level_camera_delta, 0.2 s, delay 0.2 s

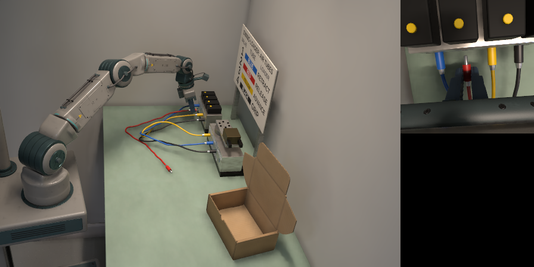R 69 995 1660, 28 96 5, 19 0 -98, 11. Base. Camera 1913, 6 56 83, 99 -10 0

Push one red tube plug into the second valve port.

R518500503500500500489
